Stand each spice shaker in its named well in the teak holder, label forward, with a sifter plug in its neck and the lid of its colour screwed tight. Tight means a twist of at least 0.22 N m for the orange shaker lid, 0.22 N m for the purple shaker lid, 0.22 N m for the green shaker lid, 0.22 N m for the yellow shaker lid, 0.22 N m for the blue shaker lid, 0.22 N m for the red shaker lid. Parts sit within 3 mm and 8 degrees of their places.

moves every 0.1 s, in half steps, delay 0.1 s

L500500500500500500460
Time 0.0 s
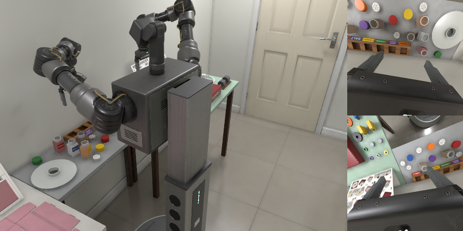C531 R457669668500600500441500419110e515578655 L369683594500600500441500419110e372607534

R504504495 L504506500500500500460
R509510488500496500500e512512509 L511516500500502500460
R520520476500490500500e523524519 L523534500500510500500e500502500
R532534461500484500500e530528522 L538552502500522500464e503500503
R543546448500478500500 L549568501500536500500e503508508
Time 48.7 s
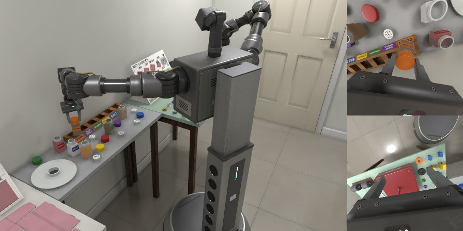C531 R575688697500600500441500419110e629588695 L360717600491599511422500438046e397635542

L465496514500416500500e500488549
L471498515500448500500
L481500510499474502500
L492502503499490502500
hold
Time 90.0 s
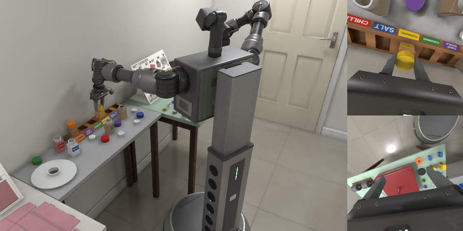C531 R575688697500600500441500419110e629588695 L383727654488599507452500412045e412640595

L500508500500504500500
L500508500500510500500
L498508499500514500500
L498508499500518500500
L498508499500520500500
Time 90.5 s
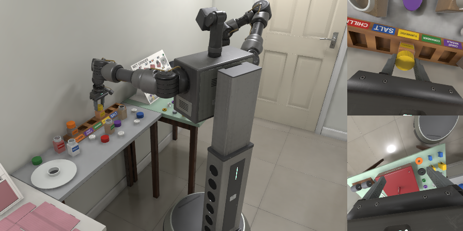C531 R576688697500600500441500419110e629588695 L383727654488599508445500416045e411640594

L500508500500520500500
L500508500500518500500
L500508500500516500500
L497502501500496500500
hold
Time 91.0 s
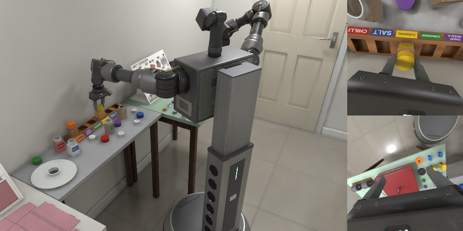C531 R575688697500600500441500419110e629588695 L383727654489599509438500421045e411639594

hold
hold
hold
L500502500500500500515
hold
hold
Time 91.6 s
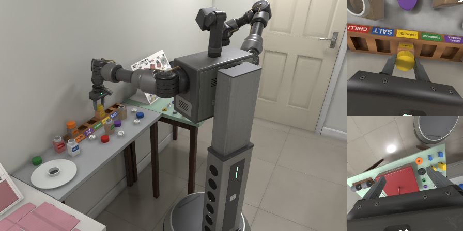C531 R575688697500600500441500419110e629588695 L383727654489599508440500420052e411639594

hold
hold
hold
L501492498
L499478497
L495456492
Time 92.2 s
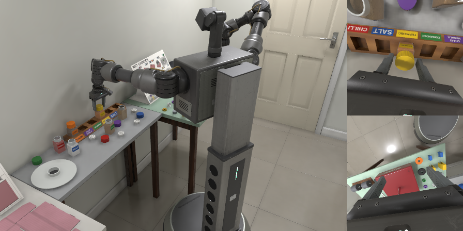C531 R575688697500600500441500419110e629588695 L383726654489599508440500420060e411638593

L490434477
L482430457499500497500
L471444436497500497500e476450446
L461468417497500497500e474460434
L453488403496500494500e472478423
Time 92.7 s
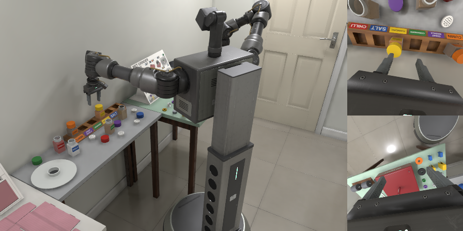C531 R575688697500600500441500419110e629588695 L377712641490599507440500420060e405627581

L452504396496502494500e473496424
L450510395496502494500e477500425
L451514394496502494500
L451516394496500494500
L451518394495500496500
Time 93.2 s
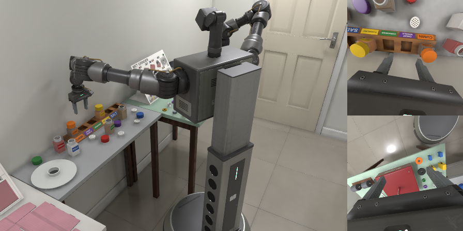C531 R575688697500600500441500419110e629588695 L363714614495600504439500421060e399628562

L452520396495500496500
L451522394495500496500
L451524394497500497500
L451522398497502497500
L452522401497502497500
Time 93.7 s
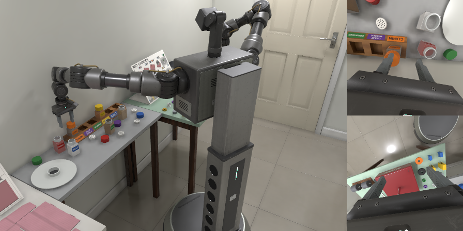C531 R575688697500600500441500419110e629588695 L350720587499600501438500421060e397632550

L460522419
L473520443
L484514468
L494506487
hold
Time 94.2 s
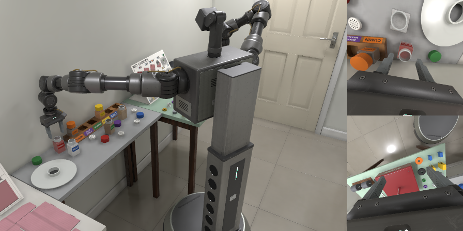C531 R575688697500600500441500419110e629588695 L344724573500600500438500422060e397636548

hold
hold
hold
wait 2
L499514502
L501528503
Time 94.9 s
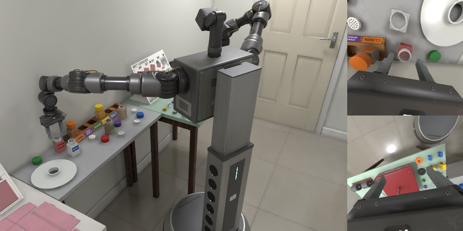C531 R575688697500600500441500419110e629588695 L344724573500600500438500422060e397636548

L502534501
L500528500
L500516500
hold
hold
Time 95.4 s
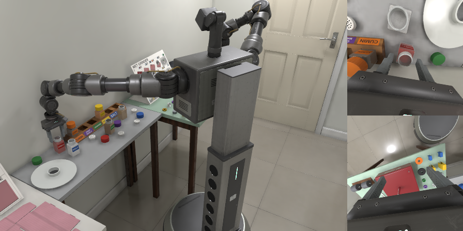C531 R575688697500600500441500419110e629588695 L344731574500600500438500422060e397640549

L501500498500500500463
hold
L500500500
hold
hold
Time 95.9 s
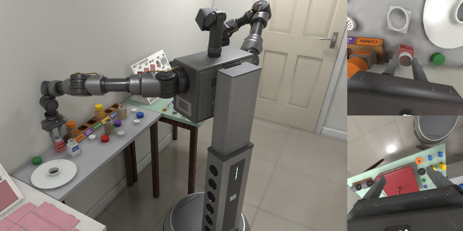C531 R575688697500600500441500419110e629588695 L344731574500600500438500422037e397640549

hold
L504490506
L512478513500506500500
L527464530500528500500
L541452545500552500500e499452485
L550446553500570500500
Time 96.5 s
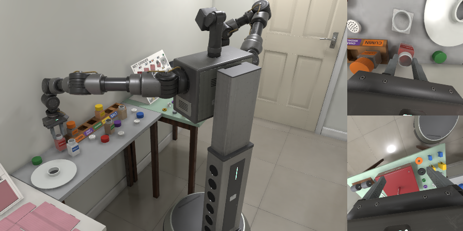C531 R575688697500600500441500419110e629587695 L347726578500600500428500431037e397634547

L555446553501574498500
L557456541499558497500
L557466524500534500500
L559480503500516500500
L556494489
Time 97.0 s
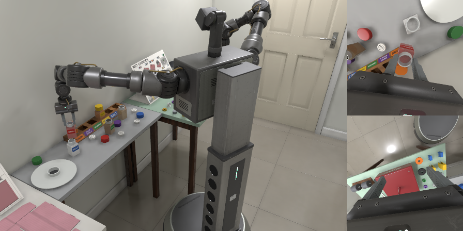C531 R575688697500600500441500419110e629587695 L362714588499600500404499472037e397625540

L546514481
L536532484
L526552488e500520489
L518562492e499520497
L510552495
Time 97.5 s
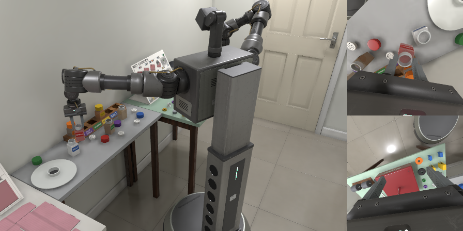C531 R575688697500600500441500419110e629587695 L372722584500600500404500473037e397629535

L503536497
L500522500
L500516500
L500510500
L500508500
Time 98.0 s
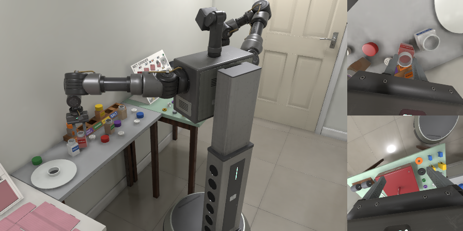C531 R575688697500600500441500419110e629587695 L373730584500600500404500473037e397632536

hold
hold
L500500500500500500523
hold
hold
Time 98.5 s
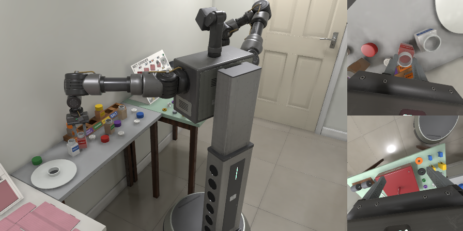C531 R575688697500600500441500419110e629587695 L373731584500600500404500473044e397632536

hold
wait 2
L502498501
L502488501
L505478504
L521470512500498500500
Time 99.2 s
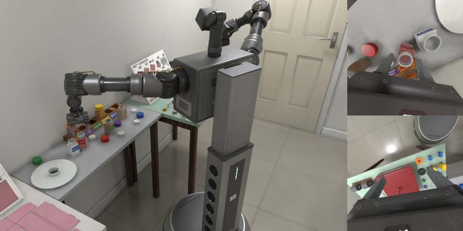C531 R575688697500600500441500419110e629587695 L373729584500600500404500473060e397631535

L539468521500496500500
L559478535500494500500
L574494543500492500500
L582512548500490500500e497500535
L585522552501488498500e497504546
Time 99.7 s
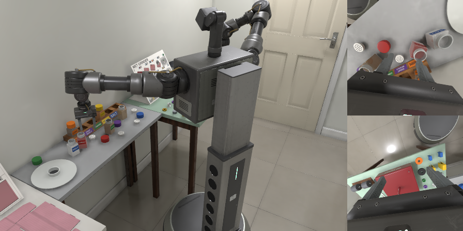C531 R575688697500600500441500419110e629587695 L387724592499600500405499468060e397630539

L585530552501486498500e498512555
L586534550501486498500e500518558
L585538547500488500500
L582538548500490500500
L575538545501492498500
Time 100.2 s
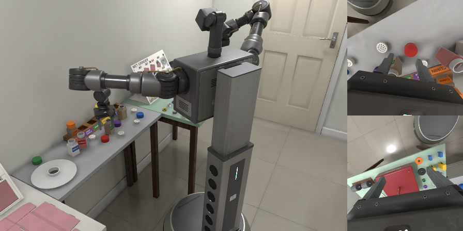C531 R575688697500600500441500419110e629588695 L409733604499600500410499457060e397635555

L567536538501492498500
L548530527
L530522518
L512510507
L504502501
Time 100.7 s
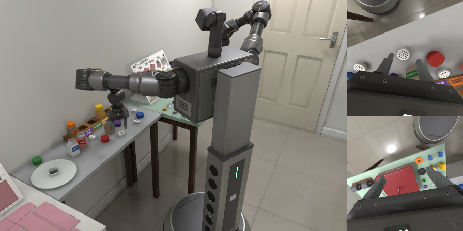C531 R575688697500600500441500419110e629588695 L422741612500600500412500453060e399640565

hold
hold
L500500500
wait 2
L500506500
L500516500
L501526498
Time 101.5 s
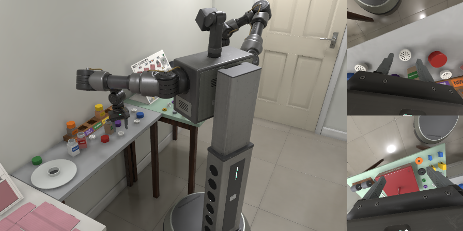C531 R575688697500600500441500419110e629588695 L422742612500600500412500453060e399641565

L501530498e503516508
L500526500e503508510
L500518500e502510505
L500510500e501506503
Le500500500
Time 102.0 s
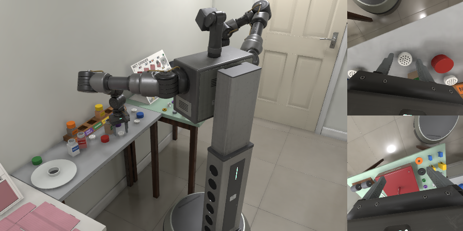C531 R575688697500600500441500419110e629588695 L422748612500600500412500453060e400644567

hold
L500498500500500500462
hold
hold
hold
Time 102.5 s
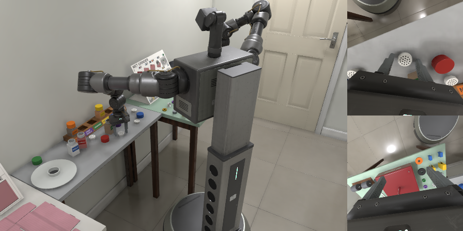C531 R575688697500600500441500419110e629588695 L422748612500600500412500453042e400644567

hold
hold
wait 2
L493490495
L483476487
L461462474500498500500
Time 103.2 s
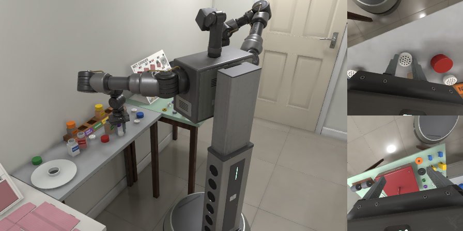C531 R575688697500600500441500419110e629588695 L420746611500600500412500453035e399643565

L439452464500496500500
L422448453500494500500
L415448448500494500500
L413448448500494500500e497466428
L410450449499494502500e500468438
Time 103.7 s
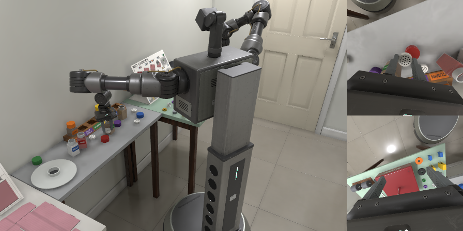C531 R575688697500600500441500419110e629588695 L401733600501600501414501449035e397634546

L411454447497494501500e502474445
L411458447498494499500e503480452
L413464448500494500500e504484461
L420470452499494502500
L438482461
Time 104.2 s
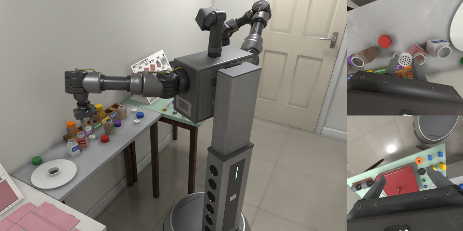C531 R575688697500600500441500419110e629587695 L378722586501600500417501445035e397629534

L462494477
L481500488
L494500498
hold
hold
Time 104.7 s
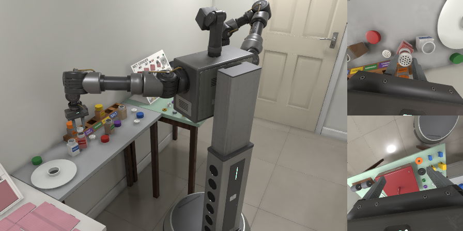C531 R575688697500600500441500419110e629587695 L373722583500600500417500444035e397629533

hold
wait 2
L500510500
L499520502
L499524502
L499524502
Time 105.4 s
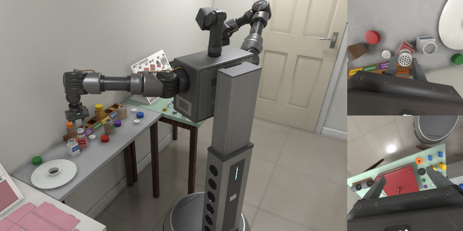C531 R575688697500600500441500419110e629587695 L373725584500600500417500444035e397631534

L500520500
L500516500
L500510500
hold
hold
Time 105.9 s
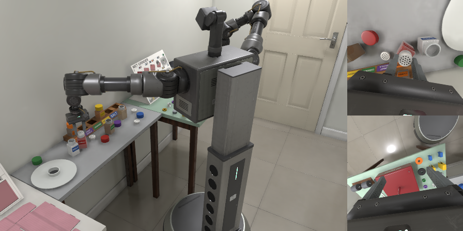C531 R575688697500600500441500419110e629587695 L373728584500600500417500444035e397632535

hold
L500500500
hold
hold
hold
L500502500500500500525
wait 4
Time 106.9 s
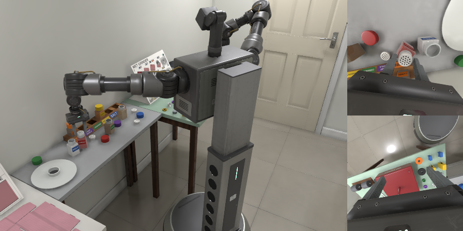C531 R575688697500600500441500419110e629587695 L373728584500600500417500444058e397632535

L500498500
L500492500
L502480501
L509468504
L520458510500498500500
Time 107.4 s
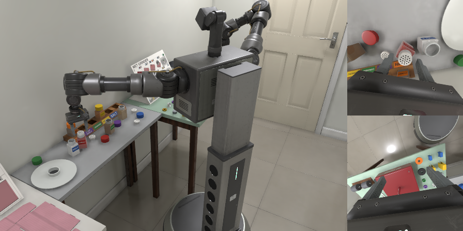C531 R575688697500600500441500419110e629587695 L373726584500600500417500444060e397631534

L534458517500496500500
L551470528500494500500
L564488535500494500500
L568510536501494498500
L563532532501494498500e498508529
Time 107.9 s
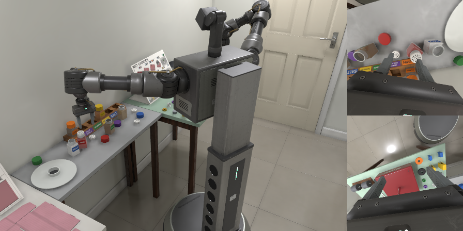C531 R575688697500600500441500419110e629587695 L385719590499600500419500441060e397629536

L553550529500494500500
L548566525500494500500
L545580523501494498500
L536580518
L525562512500498500500
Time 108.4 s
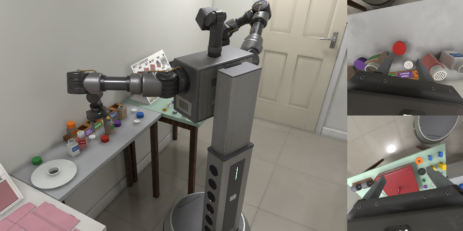C531 R575688697500600500441500419110e629587695 L398735597500600500423500437060e397637545

L514538508
L506516502
hold
hold
hold
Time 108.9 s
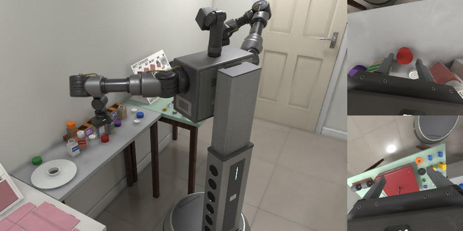C531 R575688697500600500441500419110e629587695 L401742598500600500423500436060e397640547

hold
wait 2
L499506502
L499514502
L500524500
L500530500
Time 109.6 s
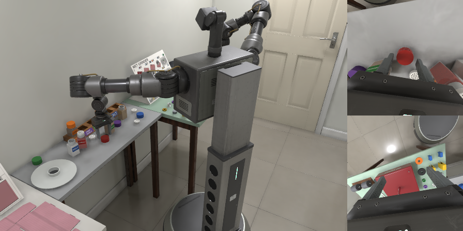C531 R575688697500600500441500419110e629587695 L401744598500600500423500436060e397642548

L499526502e501506509
L502518501
L500508500
hold
hold
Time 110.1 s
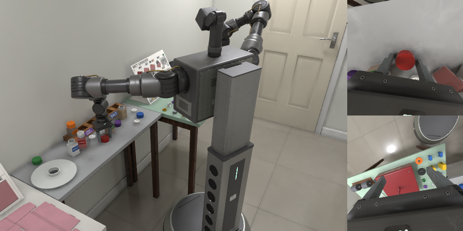C531 R575688697500600500441500419110e629587695 L401749599500600500423500436060e397643550

L500500500502498501473
hold
L500500500500500500500
hold
hold
hold
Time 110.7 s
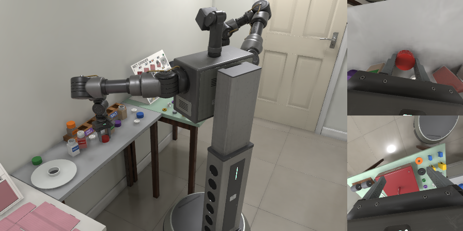C531 R575688697500600500441500419110e629587695 L401749599500600500423500436046e397643549

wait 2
L497486497500498500500
L489470494500490500500
L475448486500460500500
L461432479500432500500
L449420470500418500500
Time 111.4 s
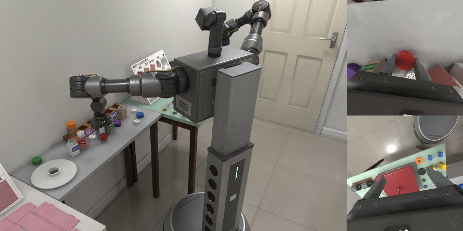C531 R575688697500600500441500419110e629587695 L397741597500600500437500423046e397639543

L440416467500424500500
L436420465500452500500e503460458
L436432465
L438454466498498499500
L446478469
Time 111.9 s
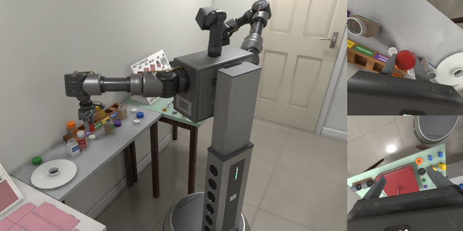C531 R575688697500600500441500419110e629587695 L381721588500600501476501403046e397631533

L455496477
L468506482
L483506489
hold
hold
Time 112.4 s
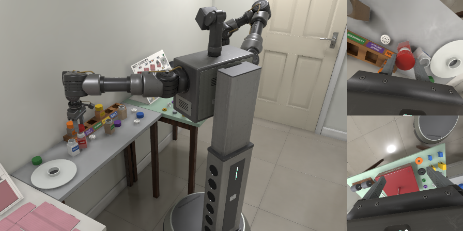C531 R575688697500600500441500419110e629587695 L373721583500600500475500403046e397631532

hold
hold
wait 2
L499512502
L499524502
L499532502
